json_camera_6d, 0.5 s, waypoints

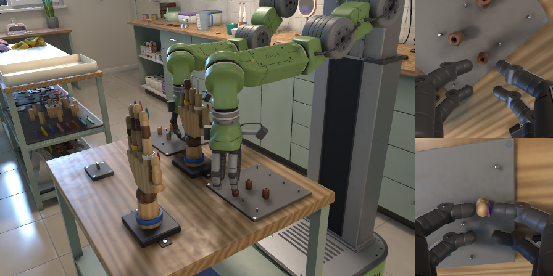R -65 2 1163, 5 91 41, 47 34 -81, 16, tips 19 -16 131, 18 17 131, -18 17 131, -18 -17 131. L 47 98 854, 5 91 41, -20 41 -89, 27, tips 18 21 147, 18 -21 146, -18 -21 146, -18 20 146. Base. Camera 1269, -5 -91 -40
{"right": {"position": [-0.065, 0.002, 1.163], "rotation": [0.882, -0.236, 0.408, 0.469, 0.342, -0.815], "gripper": 0.016, "thumb": [0.019, -0.016, 0.131], "index": [0.018, 0.017, 0.131], "middle": [-0.018, 0.017, 0.131], "ring": [-0.018, -0.017, 0.131]}, "left": {"position": [0.047, 0.098, 0.854], "rotation": [0.980, 0.037, -0.198, -0.195, 0.408, -0.892], "gripper": 0.027, "thumb": [0.018, 0.021, 0.147], "index": [0.018, -0.021, 0.146], "middle": [-0.018, -0.021, 0.146], "ring": [-0.018, 0.020, 0.146]}, "base": [0.000, 0.000, 0.000]}

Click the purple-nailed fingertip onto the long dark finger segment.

{"right": {"position": [-0.065, 0.004, 1.164], "rotation": [0.882, -0.226, 0.413, 0.468, 0.335, -0.818], "gripper": 0.011, "thumb": [0.018, -0.015, 0.129], "index": [0.018, 0.011, 0.128], "middle": [-0.018, 0.011, 0.129], "ring": [-0.018, -0.011, 0.129]}, "left": {"position": [0.047, 0.097, 0.854], "rotation": [0.980, 0.038, -0.196, -0.194, 0.413, -0.890], "gripper": 0.027, "thumb": [0.018, 0.021, 0.147], "index": [0.018, -0.022, 0.146], "middle": [-0.018, -0.020, 0.146], "ring": [-0.018, 0.021, 0.147]}, "base": [0.000, 0.000, -0.001]}
